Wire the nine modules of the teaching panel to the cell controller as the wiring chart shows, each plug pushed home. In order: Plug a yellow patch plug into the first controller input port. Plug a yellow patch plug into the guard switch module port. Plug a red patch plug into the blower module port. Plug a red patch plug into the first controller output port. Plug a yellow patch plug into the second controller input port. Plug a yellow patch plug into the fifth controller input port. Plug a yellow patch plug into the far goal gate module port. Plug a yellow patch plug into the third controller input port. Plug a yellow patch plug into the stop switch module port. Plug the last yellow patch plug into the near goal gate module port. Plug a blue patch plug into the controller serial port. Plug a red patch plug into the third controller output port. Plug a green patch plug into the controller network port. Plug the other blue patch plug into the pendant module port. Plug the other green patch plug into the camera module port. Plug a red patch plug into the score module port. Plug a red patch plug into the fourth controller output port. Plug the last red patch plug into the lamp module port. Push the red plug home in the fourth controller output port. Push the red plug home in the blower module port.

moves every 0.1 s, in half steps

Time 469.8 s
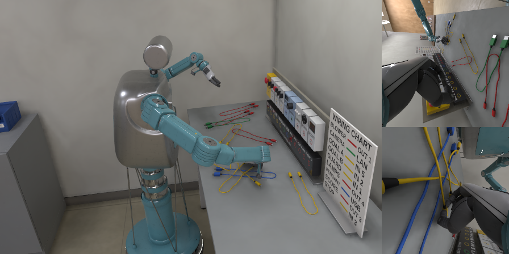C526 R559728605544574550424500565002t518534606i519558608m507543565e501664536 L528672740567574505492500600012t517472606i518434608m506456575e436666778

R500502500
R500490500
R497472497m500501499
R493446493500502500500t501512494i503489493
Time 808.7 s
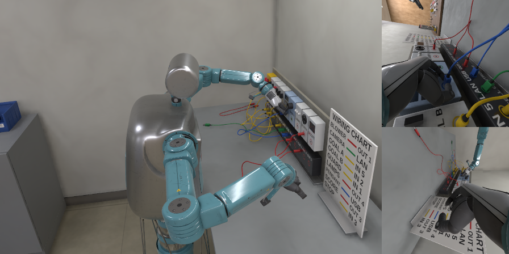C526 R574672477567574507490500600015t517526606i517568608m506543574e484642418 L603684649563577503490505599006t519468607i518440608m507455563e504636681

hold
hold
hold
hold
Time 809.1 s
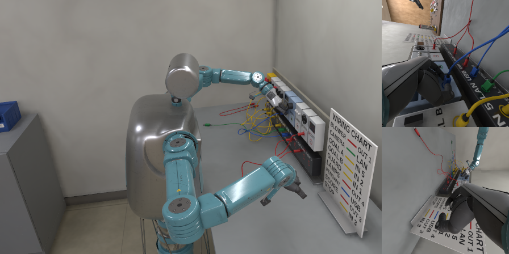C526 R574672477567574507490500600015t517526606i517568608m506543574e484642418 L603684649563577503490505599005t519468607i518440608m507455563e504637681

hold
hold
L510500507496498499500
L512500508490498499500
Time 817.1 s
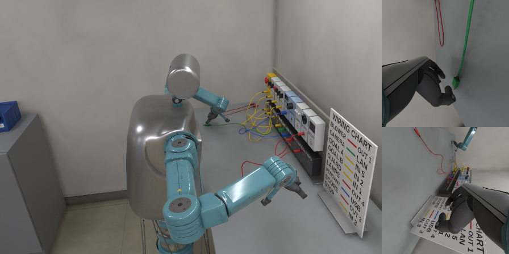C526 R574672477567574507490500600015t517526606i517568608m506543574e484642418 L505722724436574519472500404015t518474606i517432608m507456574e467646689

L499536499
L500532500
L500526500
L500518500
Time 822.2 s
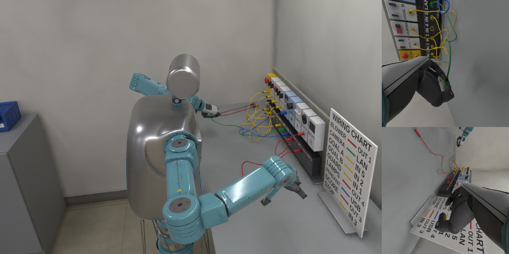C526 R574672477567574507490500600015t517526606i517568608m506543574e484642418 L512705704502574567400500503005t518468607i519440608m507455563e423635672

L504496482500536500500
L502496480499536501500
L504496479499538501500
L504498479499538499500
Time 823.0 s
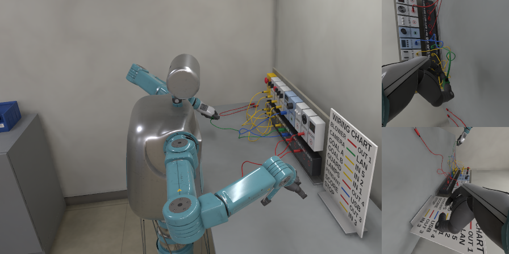C526 R574672477567574507490500600015t517526606i517568608m506543574e484642418 L514704695536574556416500554005t518468607i519440608m507455563e422623669

L508494477500538500500
L509488473500536500500
L513482466500536500500
L517478461500536500500
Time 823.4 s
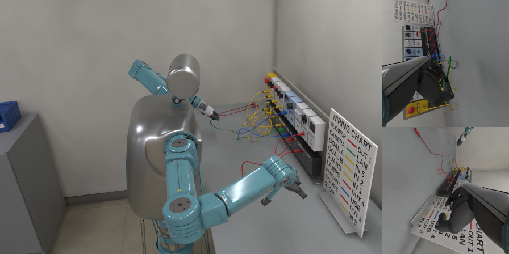C526 R574672477567574507490500600015t517526606i517568608m506543574e484642418 L517701688550574544434500575005t518468607i519440608m507455563e426618670

L519474457500536500500
L520472456499538501500
L520472456499538501500
L520472456499536499500
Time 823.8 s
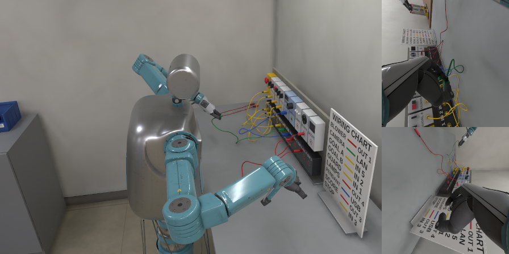C526 R574672477567574507490500600015t517526606i517568608m506543574e484642418 L522695678560575529458499591005t518468607i519440608m507455563e432613672

L520470456499536499500
L520470456500538500500
L522470454500538500500
L522470454500536500500
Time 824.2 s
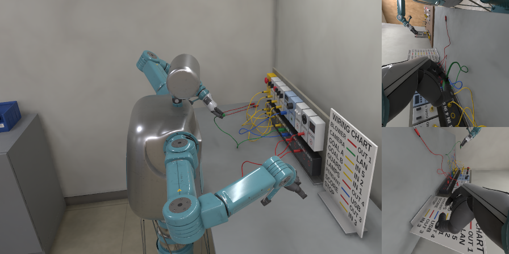C526 R574672477567574507490500600015t517526606i517568608m506543574e484642418 L526689668566574511484500599005t518468607i519440608m507455563e438610674

L520470456500536500500
L520470456499536499500
L520472456499536499500
L520472456500538500500
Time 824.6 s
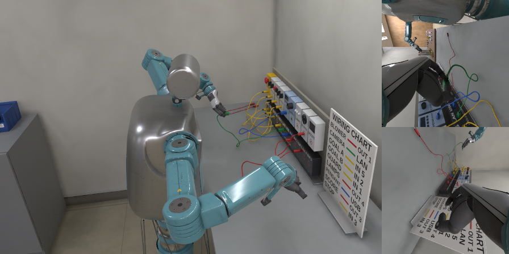C526 R574672477567574507490500600015t517526606i517568608m506543574e484642418 L530682657567574493511500599005t518468607i519440608m507455563e444609676

L522470454500538500500t499493497i501509495
L526470453500536500500
L533470448500534500500t500492496i502511494
L551478446497520500500t501490495i502512492
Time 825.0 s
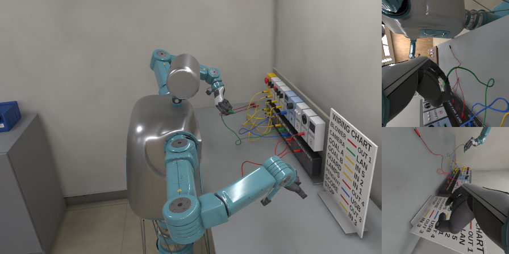C526 R574672477567574507490500600015t517526606i517568608m506543574e484642418 L536676646562575476537499593005t517468607i519440608m507455563e453612681

L575488450497498500500t501488494i502514491
L589498455500480500500t501487493i502515490
L592506461501470499500t502485492i503516489
L590510467500464497500
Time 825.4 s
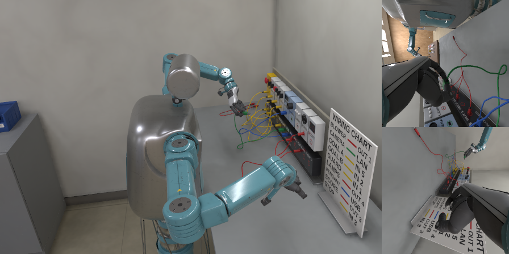C526 R574672477567574507490500600015t517526606i517568608m506543574e485642418 L553675637564575482528499596005t517468607i519440608m507455563e467619686

L588510471499462499500
L588510471499464499500
L594512471500466497500
L598518475500470497500
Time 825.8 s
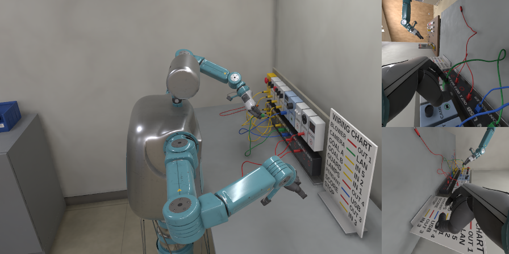C526 R574672477567574507490500600015t517526606i517568608m506543574e485642418 L573678631566575499502500600005t518468607i518440608m507455563e483613682

L596524484499478499500
L588526492500488500500
L569524500501494499500
L545518502
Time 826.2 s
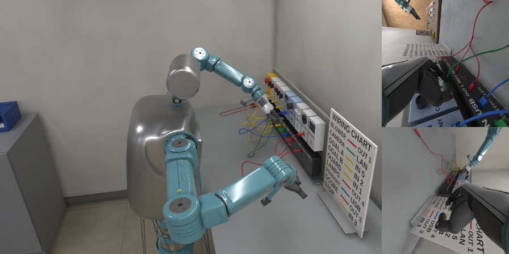C526 R574672477567574507490500600015t517526606i517568608m506543574e485642418 L591683629566575506492500600005t518468607i518440608m507455563e501613676

L523510502
Lt500488494i503513492
Lt500492496i502510495m500500499
Lt499494497i501508496
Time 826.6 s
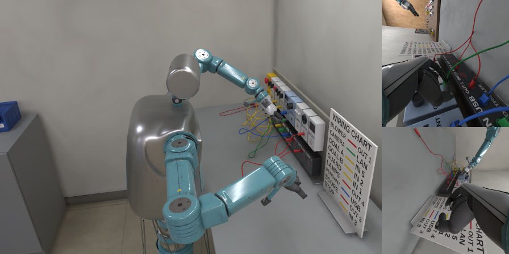C526 R574672477567574507490500600015t517526606i517568608m506543574e484642418 L594684629566575506491500600005t517468607i520441608m507455562e503615676

Lt500494497i500508495
Lm500500501
hold
hold
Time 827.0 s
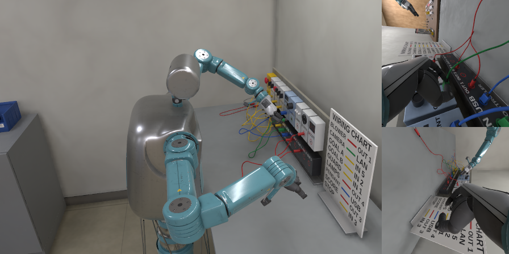C526 R574672477567574507490500600015t517526606i517568608m506543574e484642418 L594684629567574506491500600005t517468607i519440608m507455562e503615676

L510500501499500501500
L518498501496500502500
L521498501
L518500501499500501500
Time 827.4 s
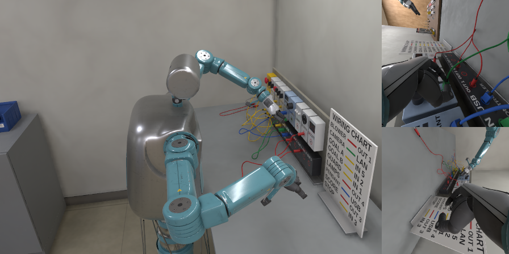C526 R574672477567574507490500600015t517526606i517568608m506543574e484642418 L597684629566575505491501600005t517468607i519440608m507455563e505616675

L514500500
L511500500
L508500500
L507500501
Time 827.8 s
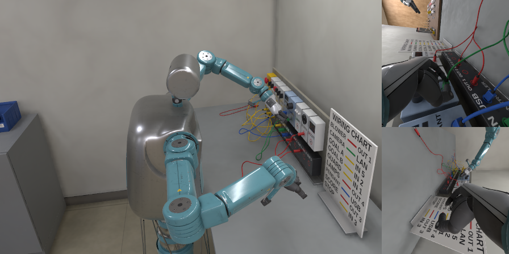C526 R574672477567574507490500600015t517526606i517568608m506543574e484642418 L599684629566575505491501600005t517468607i519440608m507455563e508617674

L506500503
L506500500
L507500501
L507498501t501492496i501510494
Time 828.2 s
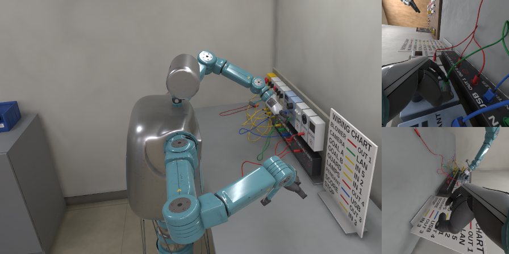C526 R574672477567574507490500600015t517526606i517568608m506543574e484642418 L600684629565575504492501600005t517468607i519440608m507455563e508617674

L507498501t501490495i502511493
Lt501489495i502513493
Lt501487494i503514492
Lt501485492i503515491
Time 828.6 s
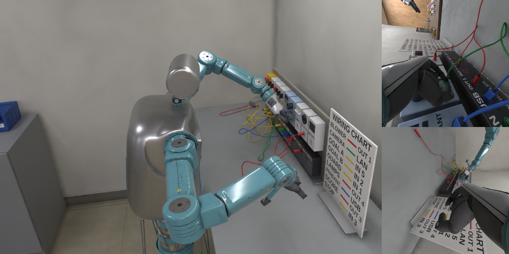C526 R574672477567574507490500600015t517526606i517568608m506543574e484642418 L601684629565576504492501600005t518468607i518440608m507455563e509617674

Li504516490
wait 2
L504502504
hold
L509502505
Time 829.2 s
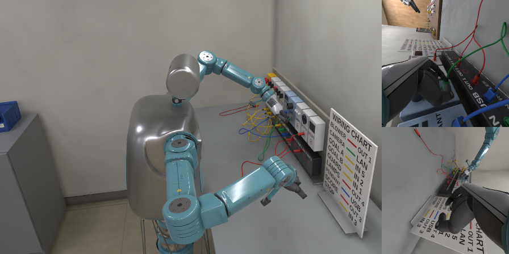C526 R574672477567574507490500600015t517526606i517568608m506543574e484642418 L601684629565575504492501600005t518468607i518440608m507455563e509617674

L511500505
L516500507
L516500507
L517498505
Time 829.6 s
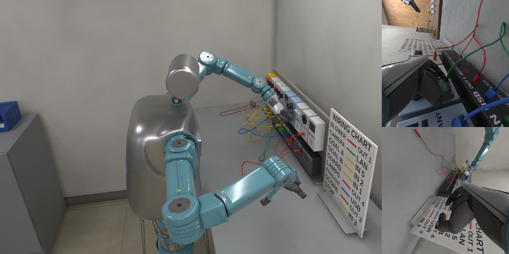C526 R574672477567574507490500600015t517526606i517568608m506543574e484642418 L602684630565576504492501600005t518468607i518440607m507455563e509618673

L519500507
L521500507
L521500507
L521500507
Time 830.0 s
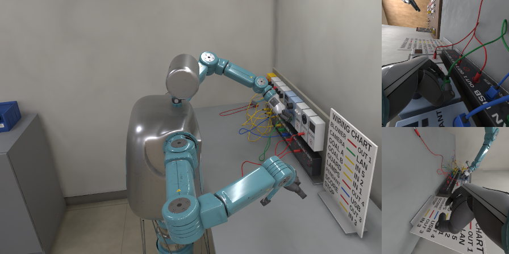C526 R574672477567574507490500600015t517526606i517568608m506543574e484642418 L603684630565576504492501600006t520468606i518440607m507455563e511618673

L521500507
L519500507
Lt498485492
hold
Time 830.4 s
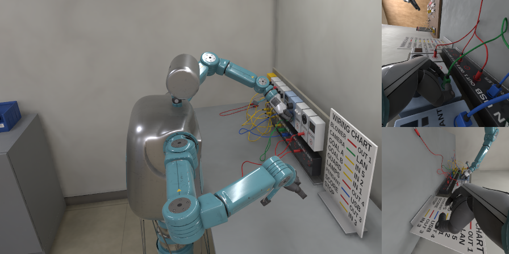C526 R574672477567574507490500600015t517526606i517568608m506543574e484642418 L605684630565576504492501600005t520468606i518441607m507455563e512618672

hold
hold
L511500505
hold
L514500505
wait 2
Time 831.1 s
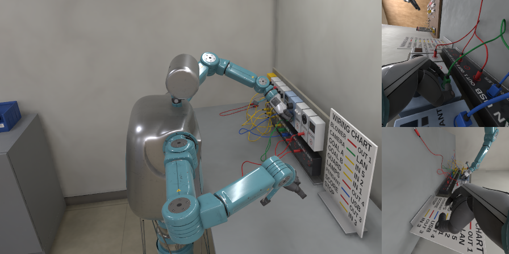C526 R574671477567574507490500600015t517526606i517568608m506543574e484642418 L605684630565576504492501600005t520468606i518440607m507455563e512619672

hold
L510500504t498492497i502509496
L506500503t500499500i500501500
L503500503500500500500t500501500i500499500
L497498500t500502500i500498500
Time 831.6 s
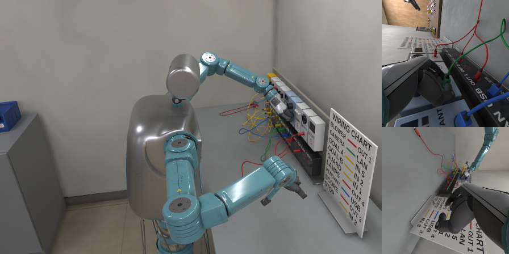C526 R574672477567574507490500600015t517526606i517568608m506543574e484642418 L605684630566575504492501600007t520469607i518439607m507455563e512618672

L483490498501500499500t500503501i500498500
L465480497503500497500t500504501i500497500
L442468494t498506501i499494500m500501504e450472518
L426462493t498501499i499497500m500501506
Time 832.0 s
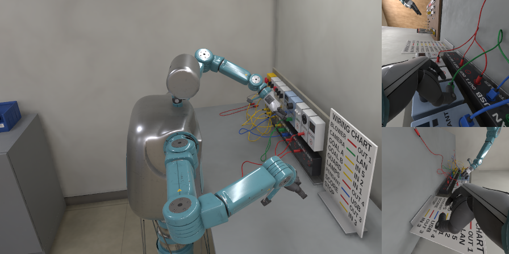C526 R574672477567574507490500600015t517526606i517568608m506543574e484642418 L596678629567574505492500600014t519474608i518435607m507456565e505614675

L414464492500504500500t498499499m500500506
L405472490500510500500m500500506
L401490491501518501500m500500505
L398508494501526501500m500501504
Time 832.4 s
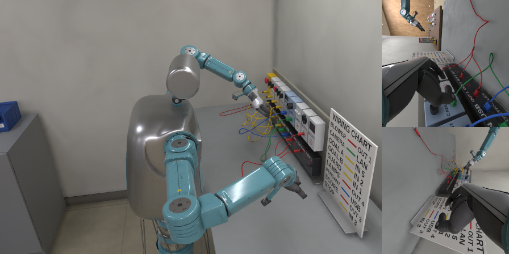C526 R574672477567574507490500600015t517526606i517568608m506543574e484642418 L576674627567574499501500600012t518472607i517435607m507456572e488610680

L398520494500532503500
L399524493499534501500m500500502
L401526491500534500500
L402526490501534501500
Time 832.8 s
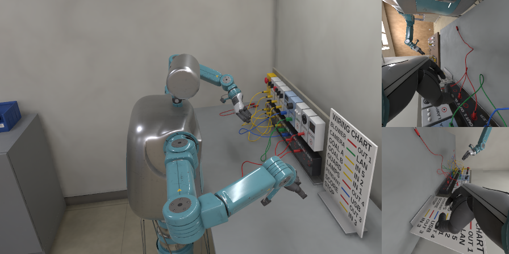C526 R574672477567574507490500600015t517526606i517568608m506543574e484642418 L554679625566573483525500597012t518472607i517435608m507456574e472621686

L408526487501534501500
L413526481500536503500
L423524476500538503500
L433524472501538501500
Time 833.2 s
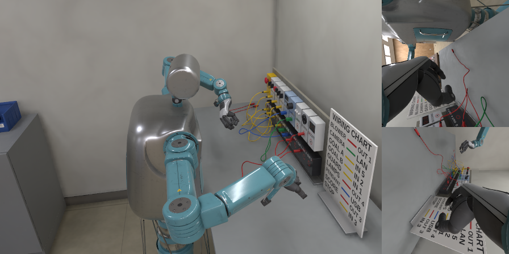C526 R574672477567574507490500600015t517526606i517568608m506543574e484642418 L536684620559574466550500587012t518472607i517435608m507456574e464623687

L443522467501536501500
L452520463500536503500
L461518460499538501500
L464516457500538500500
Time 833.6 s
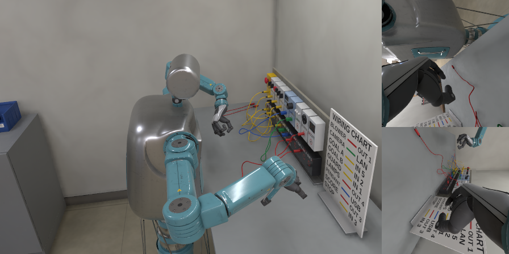C526 R574672477567574507490500600015t517526606i517568608m506543574e484642418 L526688611547574452572500570012t518472607i517435608m507456574e467630688

L468516456500536500500
L475516454500536500500e538668495
L480516451501536501500e557664477
L485514449501536501500e571632463
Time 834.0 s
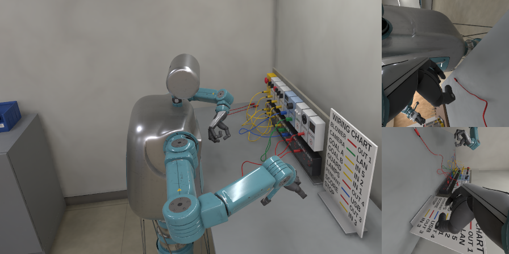C526 R574672477567574507490500600015t517526606i517568608m506543574e485642418 L520691600532574441588500548012t518472607i517435608m507456574e476660687

L486514448500536500500
L487514447500536500500
L490512444500536500500
L494512442500536500500
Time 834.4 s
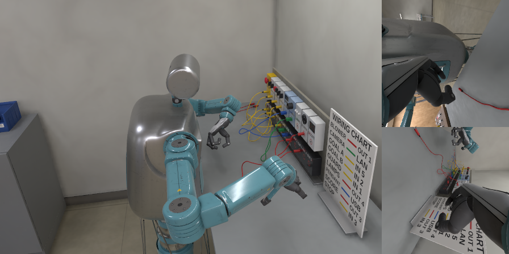C526 R574672477567574507490500600015t517526606i517568608m506543574e484642418 L517694588516574434597500523012t518472607i517435608m507456574e492678676

L494512442500536500500
L496512444500536500500
L497512442500536500500
L499510441500536500500
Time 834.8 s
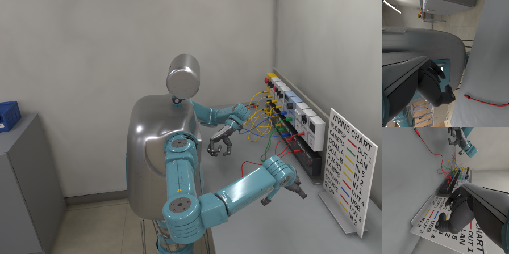C526 R574672477567574507490500600015t517526606i517568608m506543574e485642418 L515697576497574433600500496012t518472607i517435608m507456574e508687661

L499510441500536500500
L499512441500536500500e562504424
L499512441500536500500e562484432
L500510442501536499500e564470436
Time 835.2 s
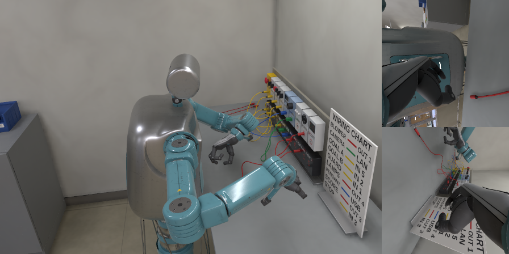C526 R574672477567574507490500600015t517526606i517568608m506543574e484642418 L514699563479574436595500469012t518472607i517435608m507456574e522688645

L500510442501534499500e558472431
L499512441500534500500e552468428
L499512441499536499500e551460427
L499514443499536499500e545454424
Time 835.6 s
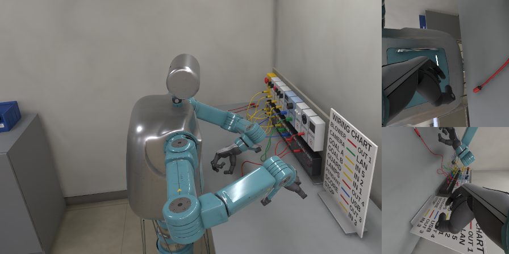C526 R574672477567574507490500600015t517526606i517568608m506543574e485642418 L513702551463574444583500444012t518472607i517435608m507456574e534680629

L499530446500532500500e534460424
L499546449500528500500e524468429
L499554466499520499500e510490449
L501552484499510499500e497508475
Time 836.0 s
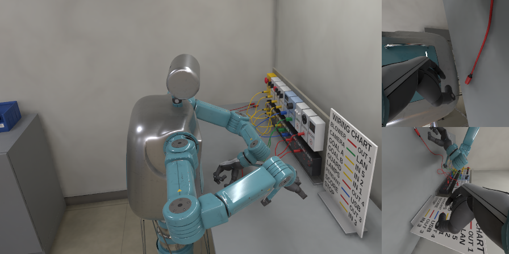C526 R574672477567574507490500600015t517526606i517568608m506543574e485642418 L513712542453574452571500430012t518472607i517435608m507456574e539674614

L500534497
L500514500
hold
hold
hold
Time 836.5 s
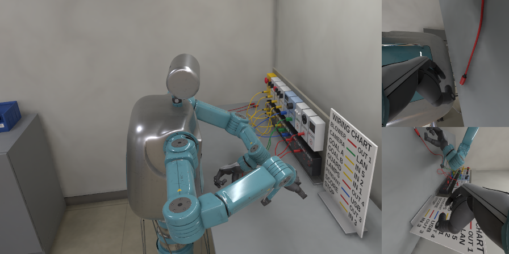C526 R574672477567574507490500600015t517526606i517568608m506543574e484642418 L513715542453574452571500430012t518472607i517435608m507456574e538676613

L503516500
L503534500
L503542500500502500500
L503542500
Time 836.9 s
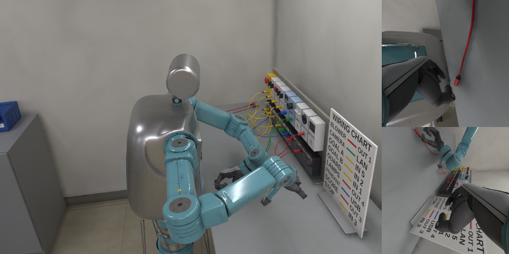C526 R574672477567574507490500600015t517526606i517568608m506543574e484642418 L513721542453574452571500429012t518472607i517435608m507456574e537678613

L501538499
L500532500
L500524500
L500516500
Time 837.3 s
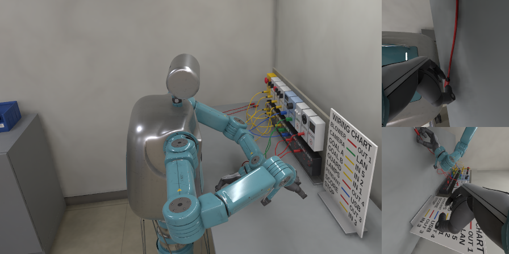C526 R574672477567574507490500600015t517526606i517568608m506543574e484642418 L514728542452574453570500429012t518472607i517435608m507456574e535680612

L500508500
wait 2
Lt500497500i500502500
Lt500495500i500505500
hold
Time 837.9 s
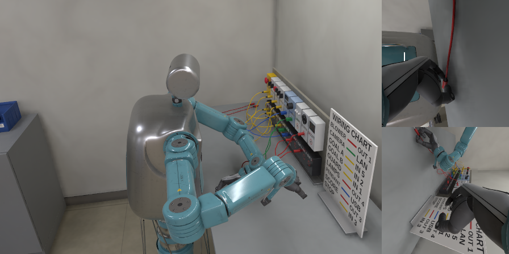C526 R574672477567574507490500600015t517526606i517568608m506543574e484642418 L514729542453574453570500429009t517470606i518436607m507456574e535681611

Li501505500
Li501505500
Lt500499500
Lt500498500i500504500
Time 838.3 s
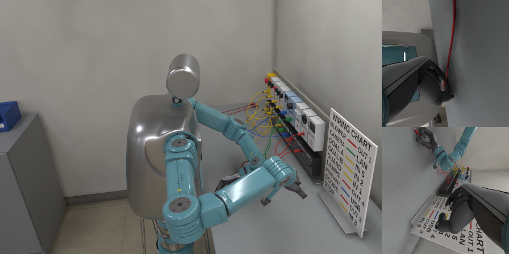C526 R574672477567574507490500600015t517526606i517568608m506543574e484642418 L513729542453574453570500429003t517467606i519441607m507456574e535681611

Lt501499499i500502499
Lt501493496i501507496m500500497
Lt502488493i503512493
L500502500t502486492i503513492m500500497
